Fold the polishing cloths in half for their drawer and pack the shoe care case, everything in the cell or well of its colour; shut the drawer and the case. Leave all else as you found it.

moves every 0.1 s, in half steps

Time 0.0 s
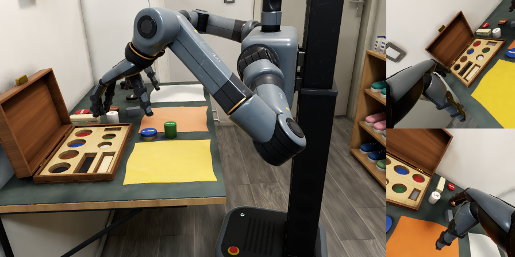C525 R448589546500600501404500529096t517487622i529606624m506607625r482607621e505542623 L456569436499600500596501471096t517513622i529394623m506393625r482393621e543582412

hold
B499500503
B496500511
B492500522
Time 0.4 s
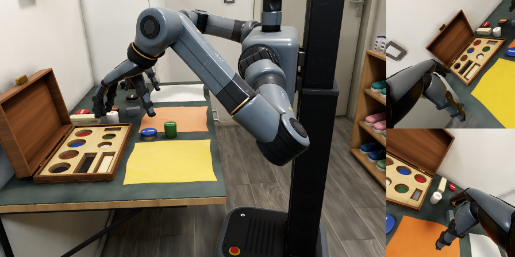C525 R449589543501600501404500527096t517487622i529606624m506607625r482607621e505542622 L458569433499600500596501473096t517513622i529394623m506393625r482393621e545582412

R503498497 B488500534
L505500495 B485499544
B482499553
L502498499 B479499560
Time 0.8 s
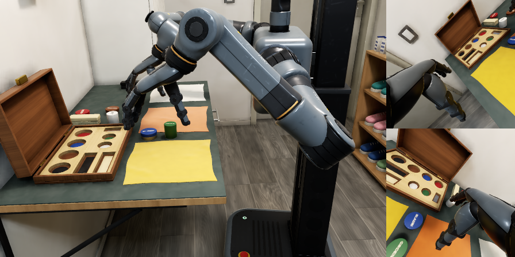C525 R455589523500600501401500513096t517487622i529606623m506607625r482607621e500542610 L481569416499600500599501487096t517513622i529394623m506393625r482393621e566582408

B477499565
R502498499 B475498571
L502500501 B473498575
B472498577
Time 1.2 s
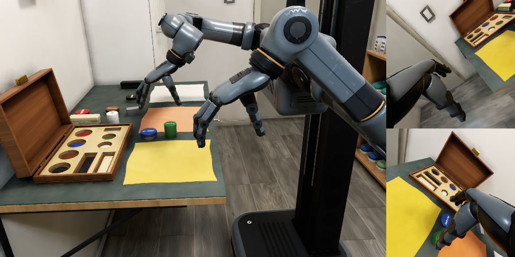C525 R471589495500600501400500491096t517487622i529606623m506607625r482607621e495542590 L520569396499600500600501509096t517513622i529394623m506393625r482393621e604582407

B473498577
L501498502 B473498577
B474498574
B475498569
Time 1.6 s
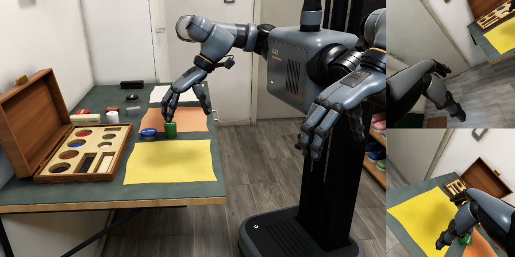C525 R494588470500600501405500468096t517487622i529606624m506607625r482607621e495542568 L565569385499600500595501532096t517513622i529394623m506393625r482393621e644582415

B477498563
B479498556
B482499548
L496500501 B486499539
